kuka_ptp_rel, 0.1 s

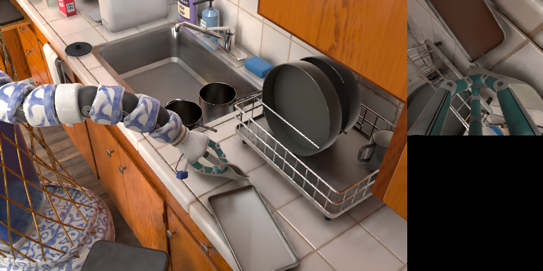R joints -18 3 25 21 49 -17 -127, 834 -247 87, 68 14 -72, -59 68 -43, 0, tips 0 -5 146, 7 2 146, -10 8 147. Torso joints 871. Camera 949 -1081 964, -14 73 -67, 98 19 0

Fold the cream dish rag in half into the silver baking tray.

PTP_REL {A1 0.06, A2 0.16, A3 0.00, A4 -0.25, A5 0.66, A6 0.06, A7 -1.08}
GRIP(22.7)
